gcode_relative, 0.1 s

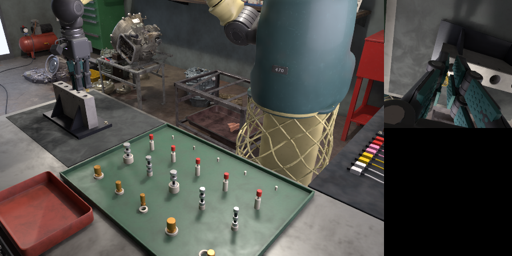R 723 -474 170, 0 1 -100, -16 -99 -1, 9. Camera 1323 344 522, -74 -48 -48, -55 84 0

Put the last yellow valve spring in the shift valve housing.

G91 G1 X1.5 Y-2.6 Z-1.6 A0.0 B0.0 C0.0 S6.5
